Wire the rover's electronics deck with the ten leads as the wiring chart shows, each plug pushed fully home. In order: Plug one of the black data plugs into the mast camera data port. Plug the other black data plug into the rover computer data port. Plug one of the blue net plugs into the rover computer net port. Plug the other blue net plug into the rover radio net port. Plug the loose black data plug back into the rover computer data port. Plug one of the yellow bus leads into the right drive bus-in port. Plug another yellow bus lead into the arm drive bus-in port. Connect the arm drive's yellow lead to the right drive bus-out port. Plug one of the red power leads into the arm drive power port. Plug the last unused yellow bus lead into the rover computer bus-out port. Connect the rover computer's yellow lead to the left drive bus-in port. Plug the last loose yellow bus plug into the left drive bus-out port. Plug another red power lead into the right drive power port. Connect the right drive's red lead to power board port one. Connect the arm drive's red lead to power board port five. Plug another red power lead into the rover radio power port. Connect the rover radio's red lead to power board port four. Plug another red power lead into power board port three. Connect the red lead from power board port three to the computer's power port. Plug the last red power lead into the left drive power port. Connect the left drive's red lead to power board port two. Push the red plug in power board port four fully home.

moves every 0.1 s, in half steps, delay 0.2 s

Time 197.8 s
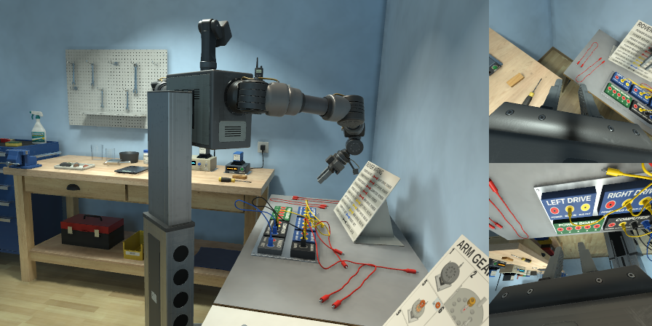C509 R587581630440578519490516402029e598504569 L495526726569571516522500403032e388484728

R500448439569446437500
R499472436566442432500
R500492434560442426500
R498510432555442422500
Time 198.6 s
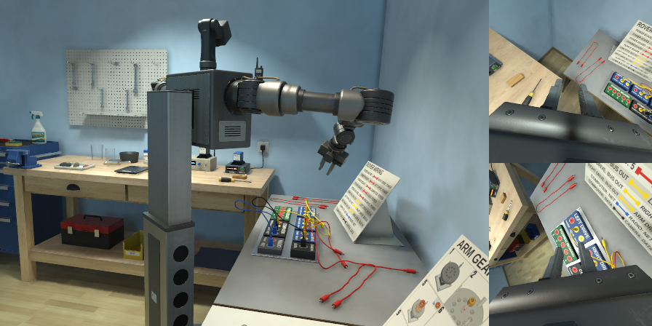C509 R587570607487580559582542462029e597500508 L494526726569571516522500403032e388484728

R508638471522470442500
R510638482513482464500
R507626492507492481500
R503612499503496491500
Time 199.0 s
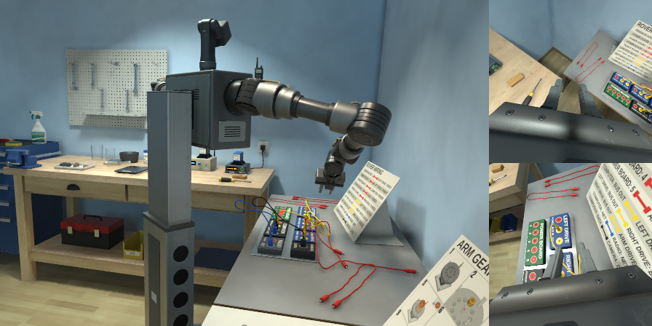C509 R588594599505569572600503491029e588515493 L494525726569571516522500403032e388484728

R497588501
R497558501
R497530501
hold
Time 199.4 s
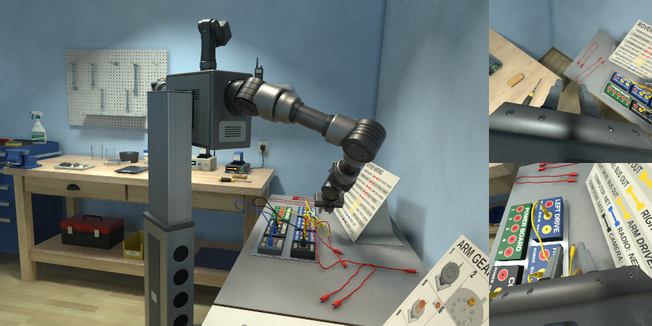C509 R588611599506567574600499492029e587524497 L494526726569571516522500403032e388484728

hold
hold
R500510511500498500500
R503522522502494501500
R502538526502492501500
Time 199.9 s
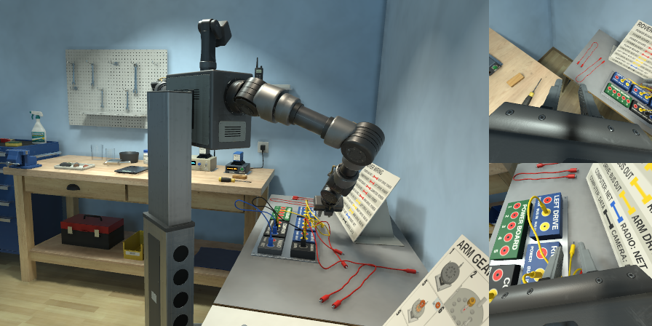C509 R588613599506567574600499492029e587527498 L494526726569571516522500403032e388484728

R499546521e506526538
R496552511499496502500e501528532
R498548506e498526525
R501536498
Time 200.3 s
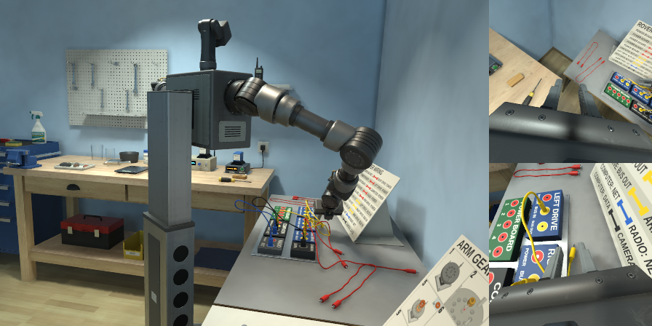C509 R588619603503567574600499496029e588531504 L495526726569571516523500403032e388484728

R503520499
R503510497
hold
hold
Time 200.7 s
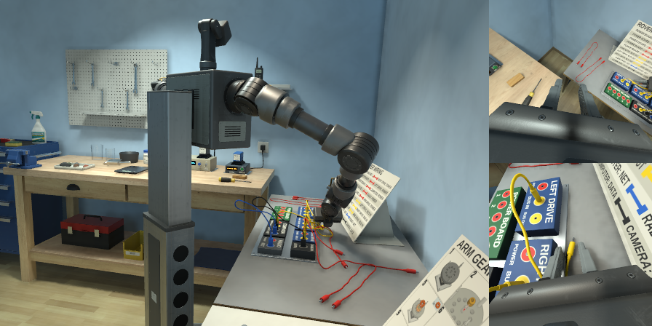C509 R588626603502567574600500497029e587535507 L494526726569571516523500403032e388484728

hold
hold
hold
hold
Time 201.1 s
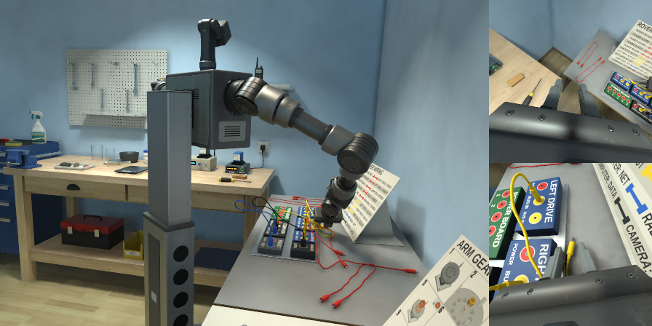C509 R588626603502567575600500497029e587535507 L494526726569571516523500403032e388484728

hold
hold
hold
hold
